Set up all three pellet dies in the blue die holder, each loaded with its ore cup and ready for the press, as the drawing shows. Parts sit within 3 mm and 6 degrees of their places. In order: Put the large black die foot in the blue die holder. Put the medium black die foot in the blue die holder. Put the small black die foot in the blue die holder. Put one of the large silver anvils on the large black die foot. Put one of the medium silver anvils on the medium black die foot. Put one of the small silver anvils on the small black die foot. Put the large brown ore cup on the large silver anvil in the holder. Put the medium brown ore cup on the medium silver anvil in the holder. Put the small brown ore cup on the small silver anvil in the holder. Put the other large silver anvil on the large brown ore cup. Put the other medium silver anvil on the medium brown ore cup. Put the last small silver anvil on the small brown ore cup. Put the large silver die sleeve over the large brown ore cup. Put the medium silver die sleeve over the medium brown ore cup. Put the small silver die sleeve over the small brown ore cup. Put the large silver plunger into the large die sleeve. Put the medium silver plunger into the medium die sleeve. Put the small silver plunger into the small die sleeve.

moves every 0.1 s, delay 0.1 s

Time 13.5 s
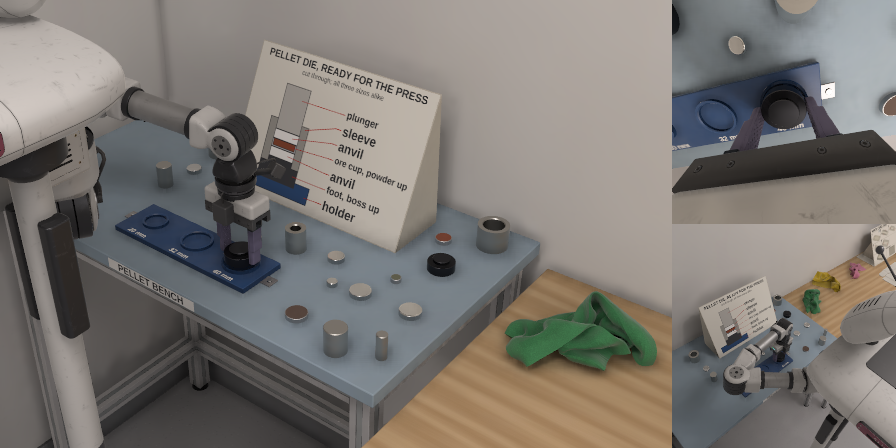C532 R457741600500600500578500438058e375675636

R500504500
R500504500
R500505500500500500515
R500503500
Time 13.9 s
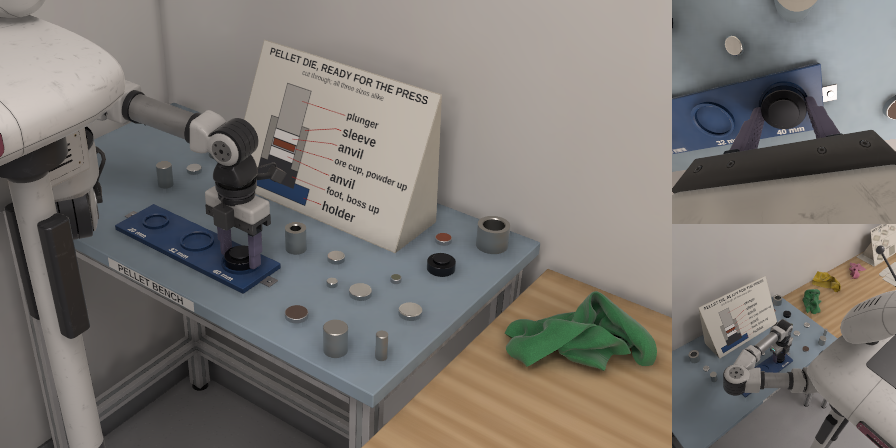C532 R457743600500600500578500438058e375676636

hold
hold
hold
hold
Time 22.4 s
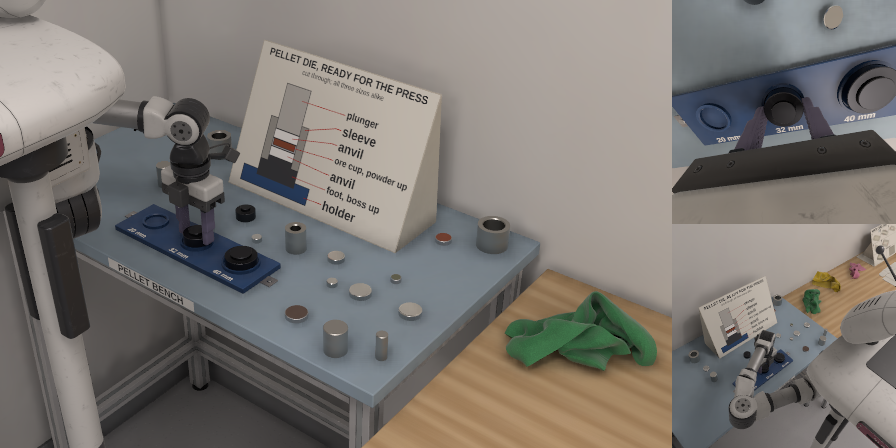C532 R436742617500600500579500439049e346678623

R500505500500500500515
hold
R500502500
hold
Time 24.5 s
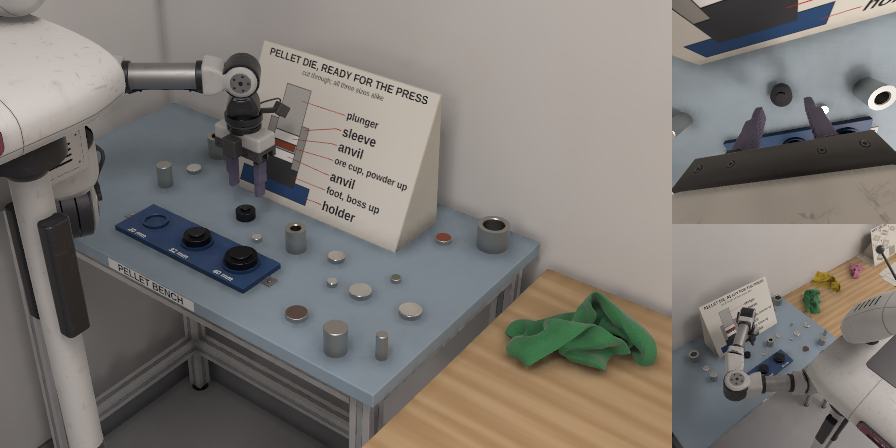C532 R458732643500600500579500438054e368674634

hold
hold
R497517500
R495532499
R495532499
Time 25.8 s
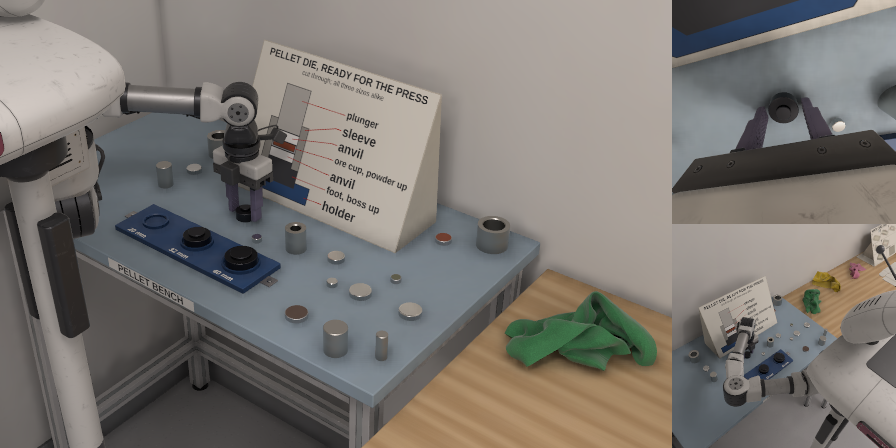C532 R456746643501600500579499438038e367681634

hold
hold
R500500500500500501493
R500500500500500501504
hold
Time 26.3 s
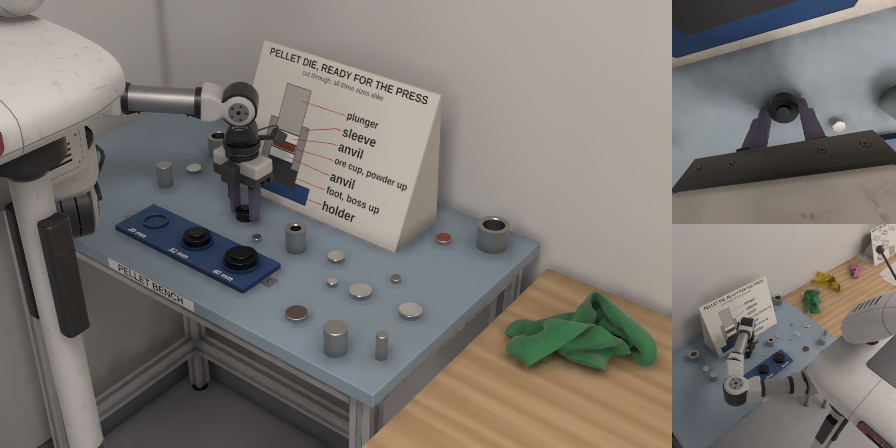C532 R456746643500600500579500438038e367681634

hold
R500491500500500500490
R497481499
R485472497
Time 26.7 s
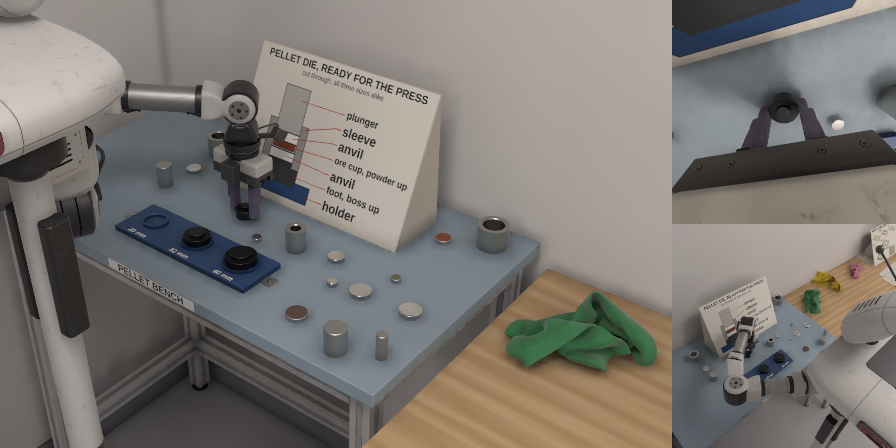C532 R456742643500600500579500438038e367679634

R470470493
R458477491
R453487489e454498475
R450495488
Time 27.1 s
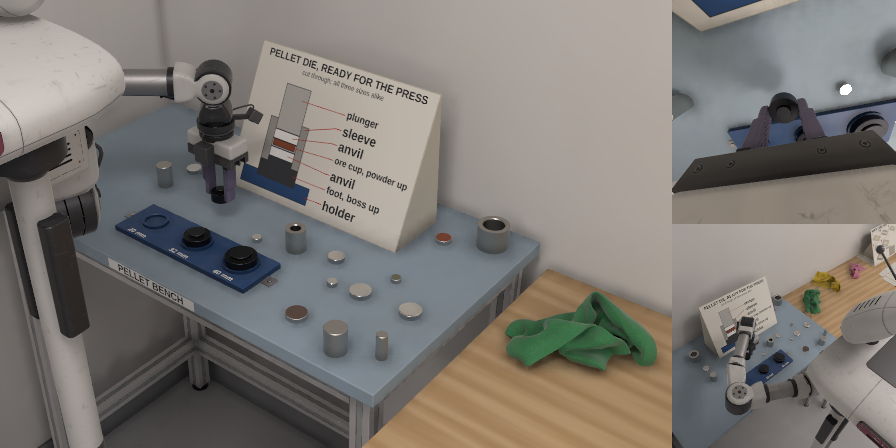C532 R440733640500600500579500438037e351674626

R449500488
R450505488
R453509489
R466512492
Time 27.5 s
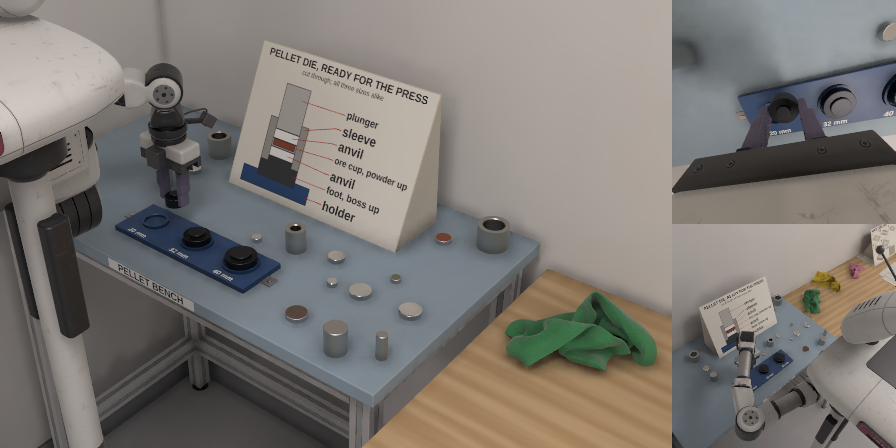C532 R420735635500600500579500438037e333676611

R480514495
R492509498
R497503499
hold
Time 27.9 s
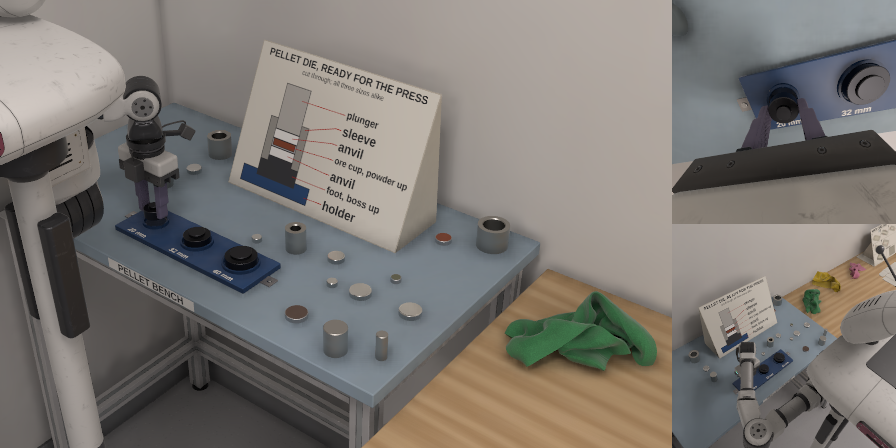C532 R414739634500600500579500438037e329678607

hold
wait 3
R501502501
R502505501
R502506501
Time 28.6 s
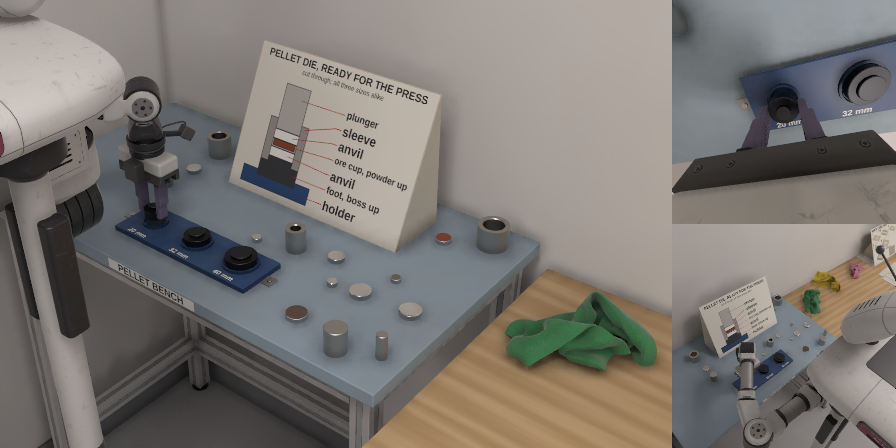C532 R415740634500600500579500438037e329679607

R500505500
R499505500
R500504500
R500504500
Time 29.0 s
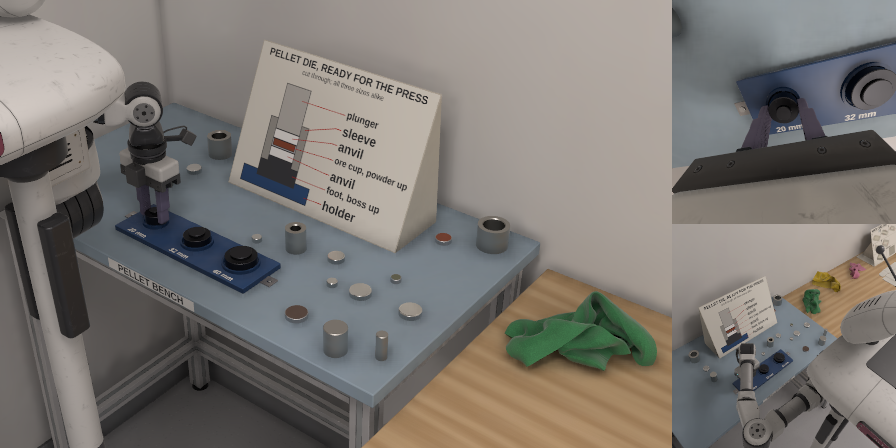C532 R415742634500600500579500438037e329680607

R500504500500500500515
hold
hold
hold
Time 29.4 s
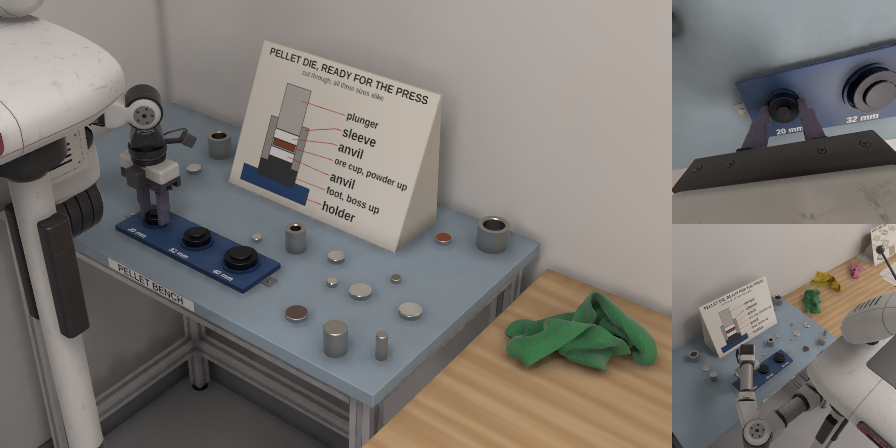C532 R415743634500600500579500438046e329680607

hold
hold
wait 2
R502490498
R507480496500501500503
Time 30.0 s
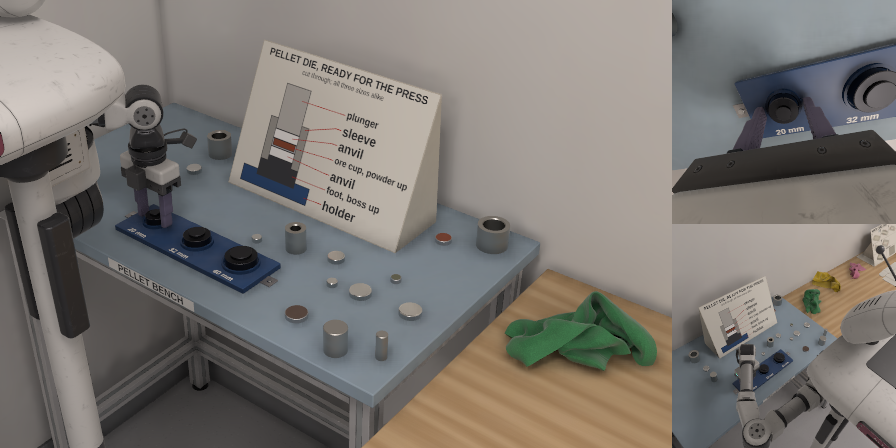C532 R415742634500600500579500438052e329679608

R521475489500503500500
R536477482500504500500
R546484477500505500500
R548491475500506500500
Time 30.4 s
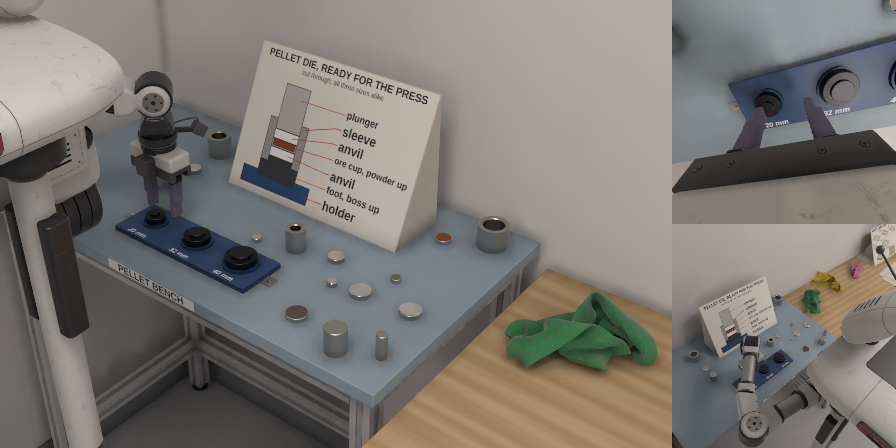C532 R425733628500600500576500435055e339674617

R549496473500506499500
R549499473499506499500
R549500474499506499500
R549500474500506500500
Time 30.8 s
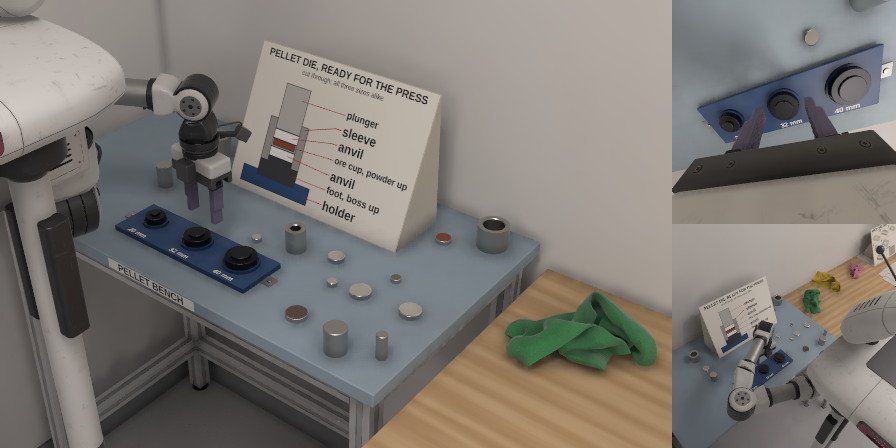C532 R448732616500600500569500428055e359672630

R549500473500506500500
R550500474500506499500
R549500474500506499500
R549500474500506499500
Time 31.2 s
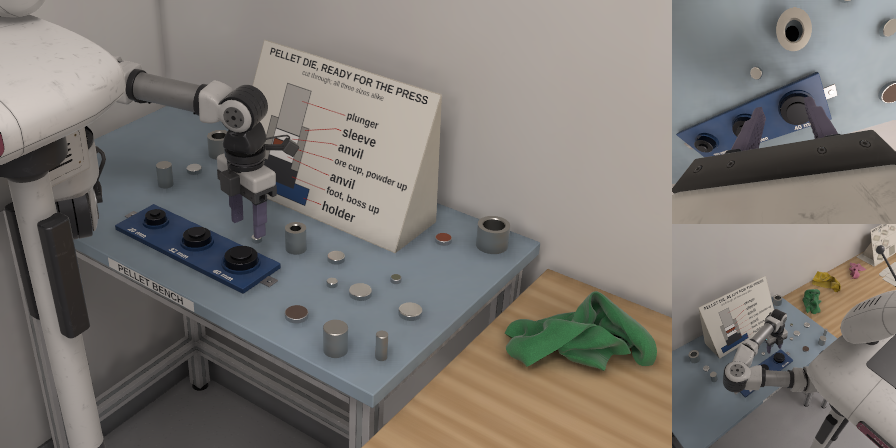C532 R466732606500600500563500423055e385670638

R549500473500507499500
R549500473500507500500
R548500474500506500500e559503496
R548500474500506499500
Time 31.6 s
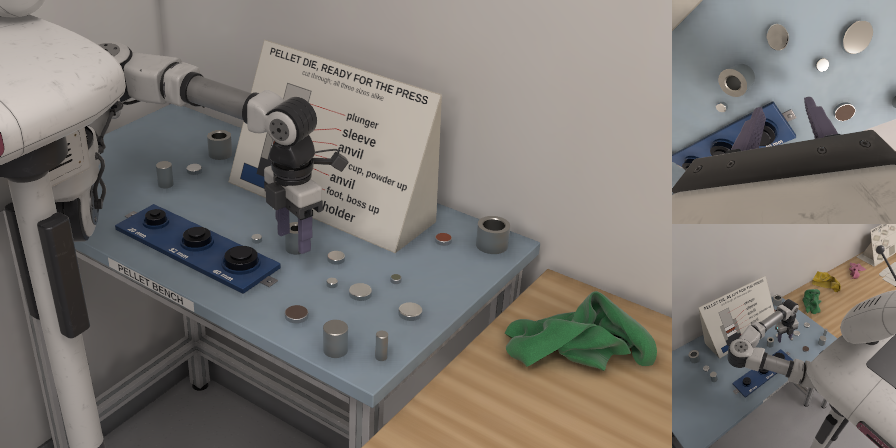C532 R486732595499600500556500417055e411670638

R548500474500506499500
R547500474500506499500
R538500479500505499500
R527500485500503499500
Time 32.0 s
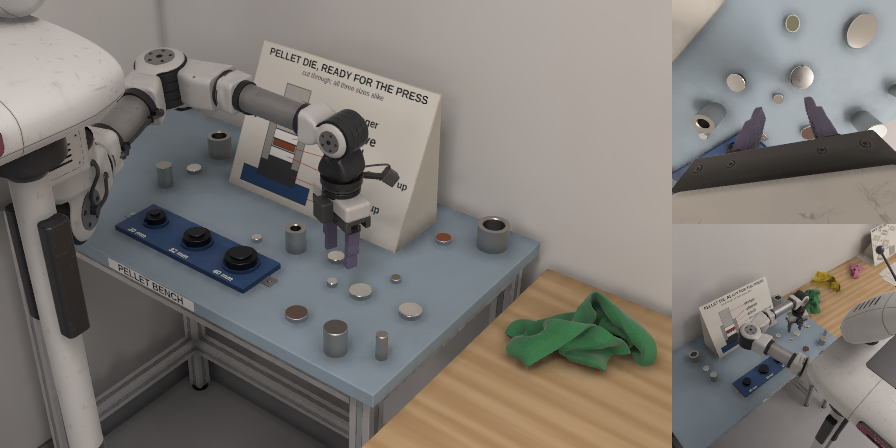C532 R507732583500600500548500412055e432671632

R513500493
R504500498
R500500500500500500500
hold
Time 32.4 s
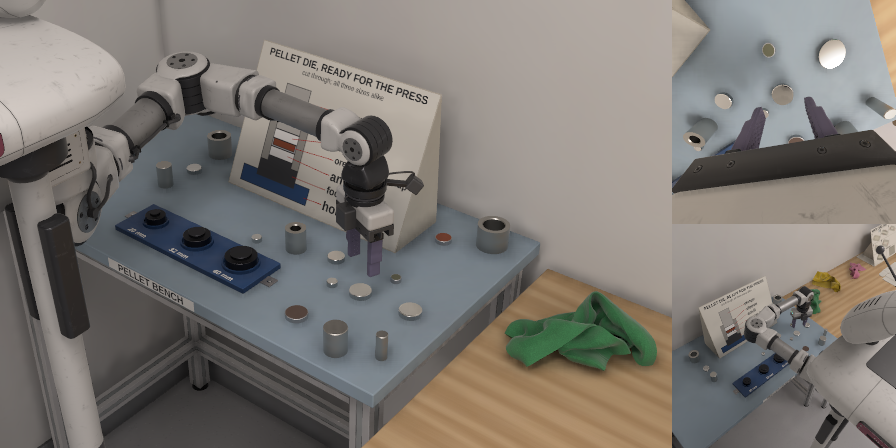C532 R511732581500600500547500412055e435671631

hold
hold
R498519501
R496536501
R496536500
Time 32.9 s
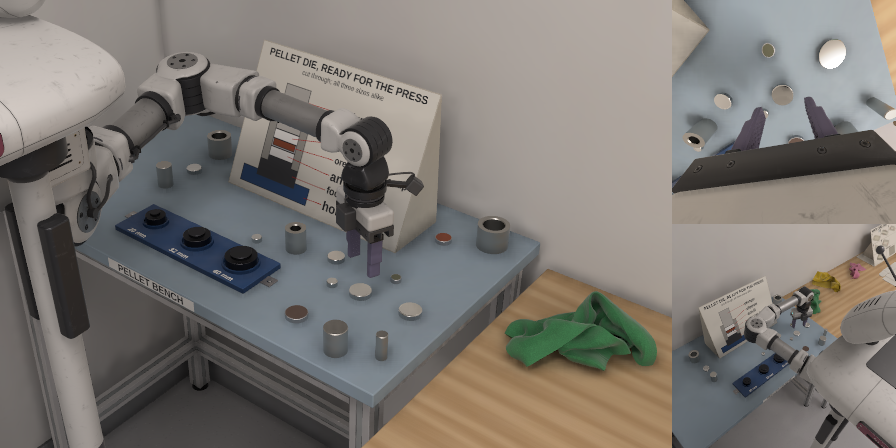C532 R510737581500600500547500412055e435675631

R498524500
R499514500
R500509500500500500476
R500505500
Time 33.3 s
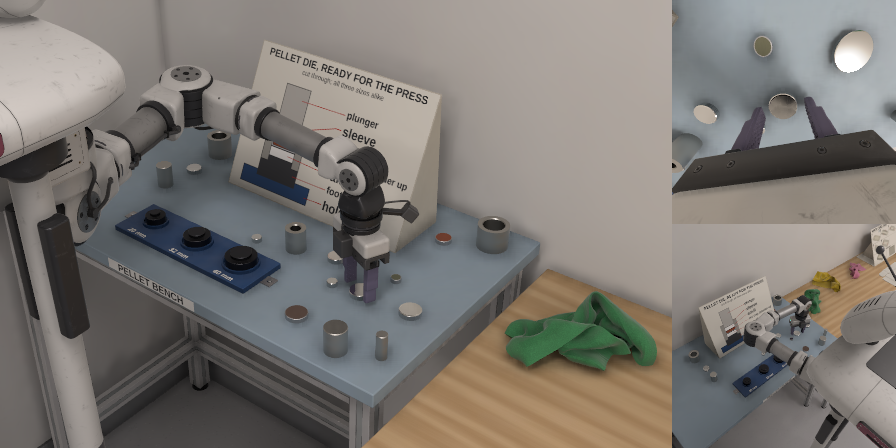C532 R509747581500600500547500412055e435678631

R500503500
hold
hold
hold
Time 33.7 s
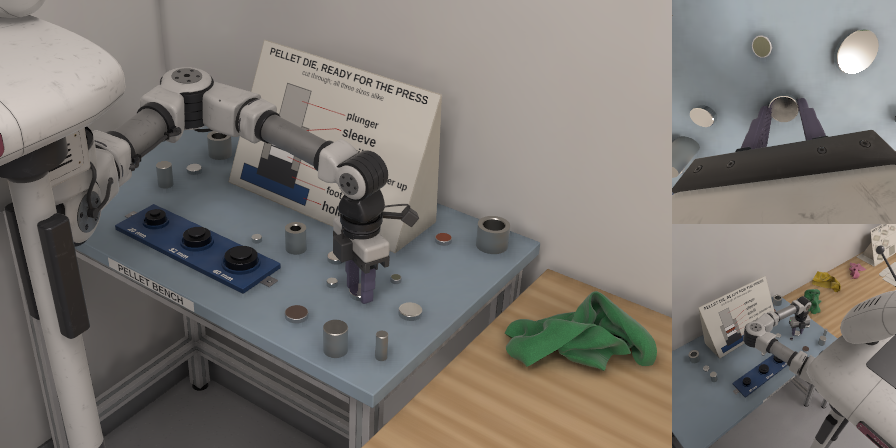C532 R509747581500600499547500412038e435679631

R499491500500500500492
R497482501
R485473506500497500500
R472471511500493500500
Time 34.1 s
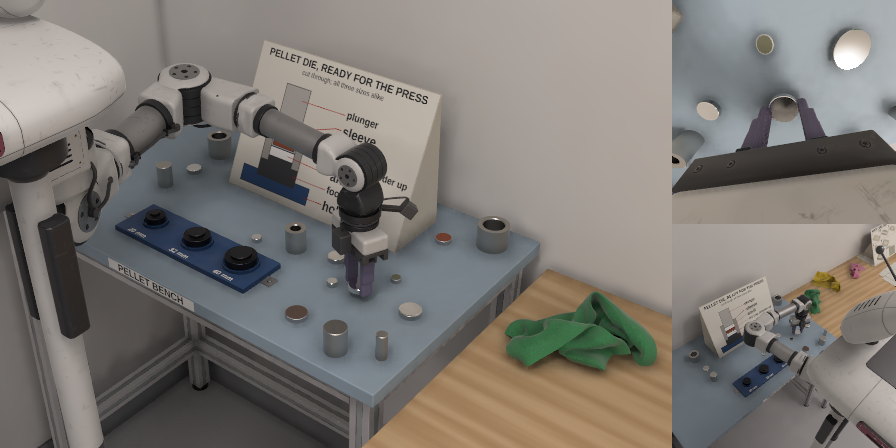C532 R507741582500600500548500412038e433675632

R461477514500491500500
R455486516500490500500
R452493517500489500500e448497511
R451497518500488501500e446501509
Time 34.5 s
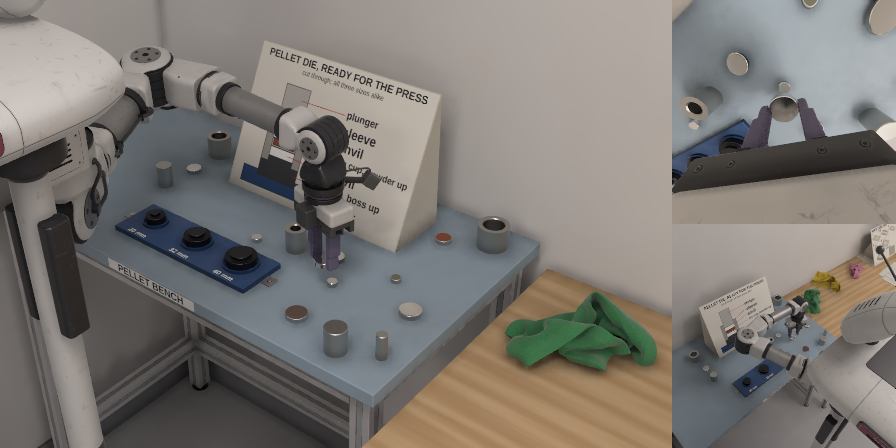C532 R486734590501600500562500422038e413671637

R451499518500489501500e445500505
R451501518500489500500
R451502517500489500500
R454502516500489501500
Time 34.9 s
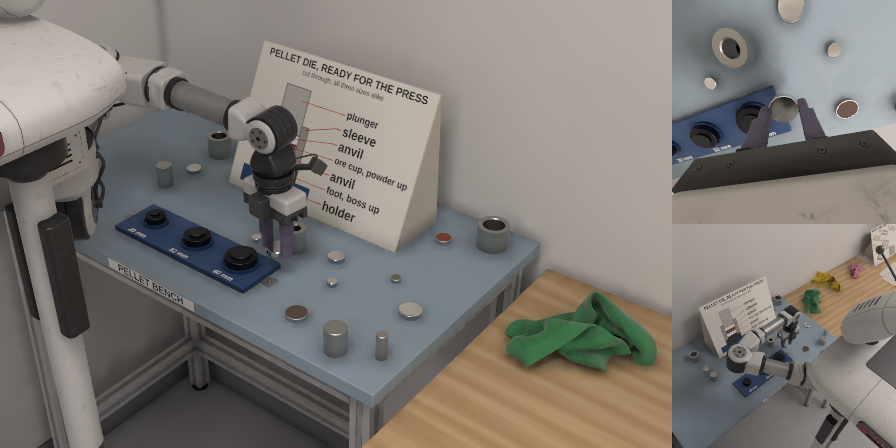C532 R466734597501600500574500433038e389671638

R464503513500492501500
R475504509500494501500
R488504505
R496502502500499500500
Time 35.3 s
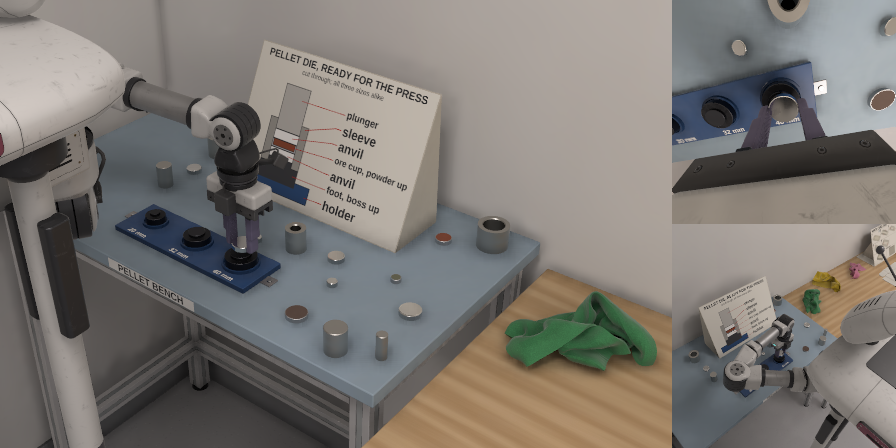C532 R457736600500600500579500438038e375671636

R500500500
hold
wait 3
R500502500
R500505500
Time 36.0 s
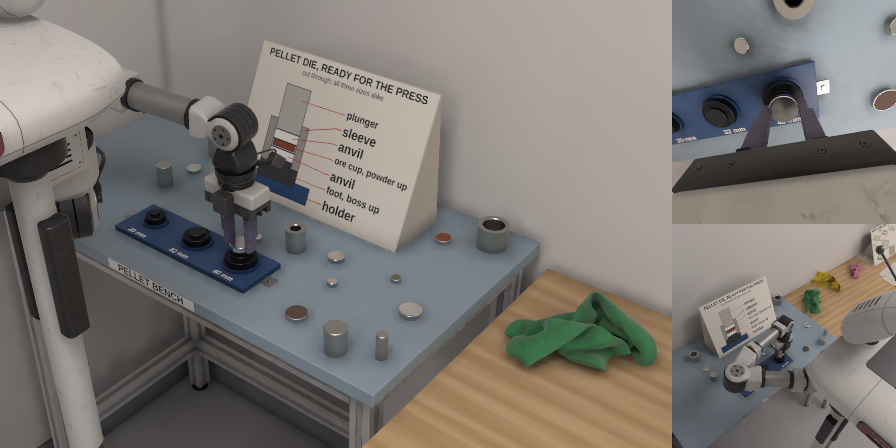C532 R457736600500600500579500438038e375671636

R500506499
R499505499
R499504500
R500503501500500500515
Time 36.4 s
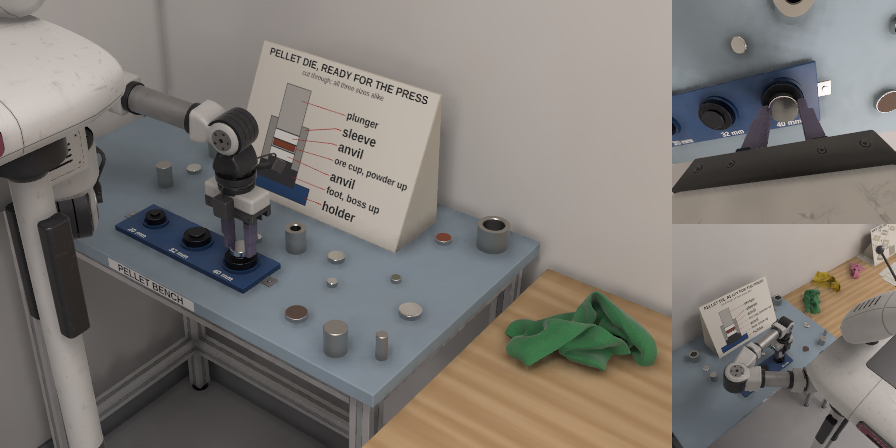C532 R457738600500600500579500438038e375673636

hold
R500502500
hold
hold
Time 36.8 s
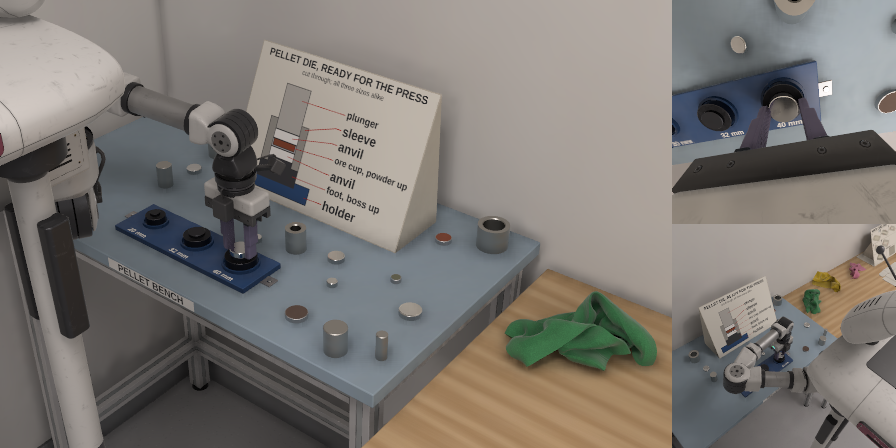C532 R457739600500600500579500438053e375673636

hold
hold
hold
R501492500
R505483501
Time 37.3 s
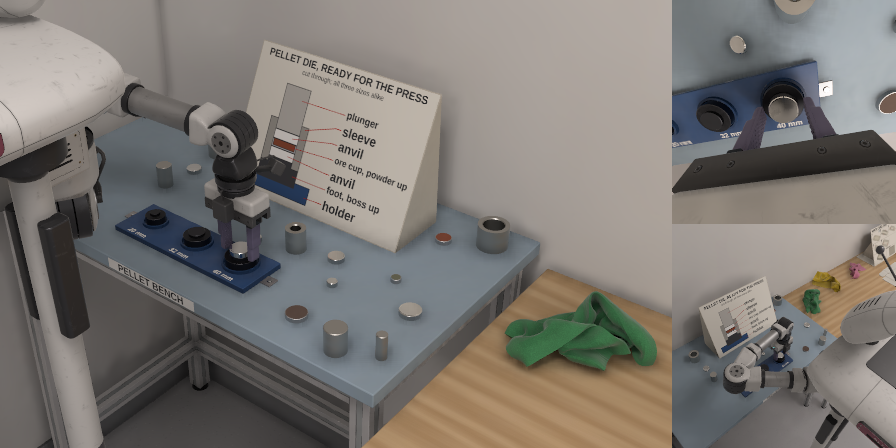C532 R457738600500600500579500438053e375672636

R517475503
R529474505500500500494
R540481507
R546490508
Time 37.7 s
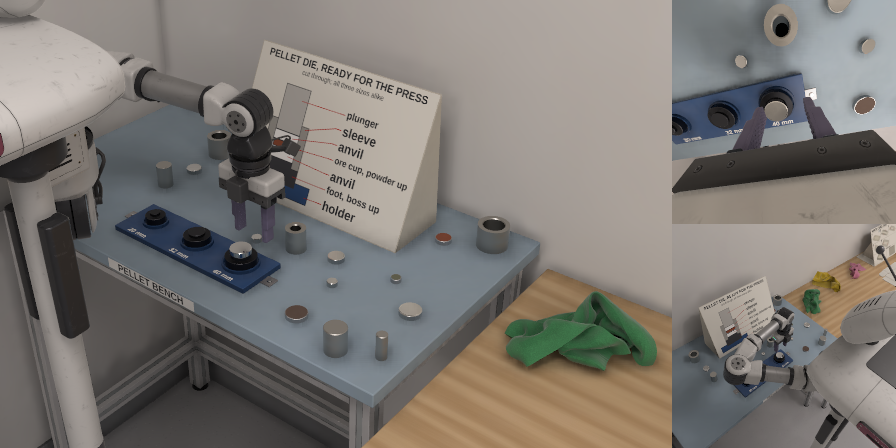C532 R468728602500600500579500438053e385667637

R548496509
R548500509
R548504509
R545508508
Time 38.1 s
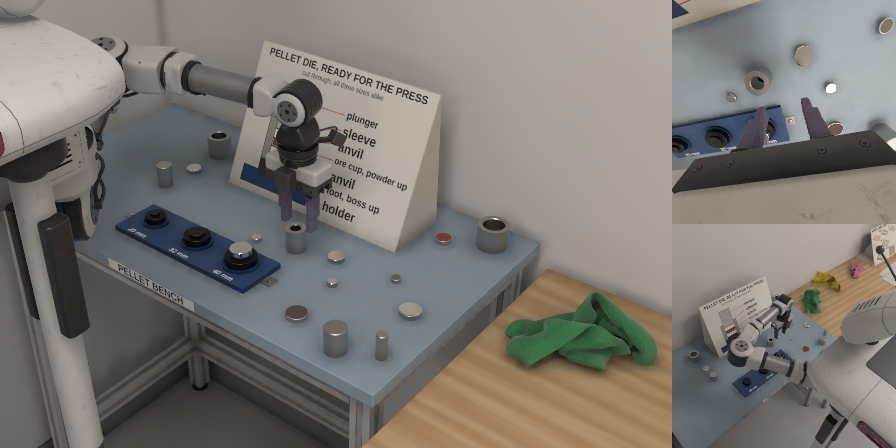C532 R488728606500600500579500438047e405667638

R533511507
R519512504
R508509502
hold
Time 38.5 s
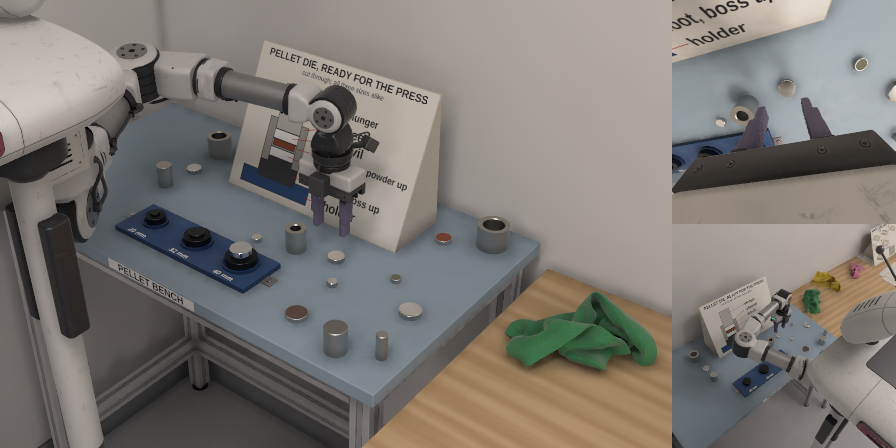C532 R498732607500600500579500438047e413670637

hold
hold
hold
R503519500
R505536500
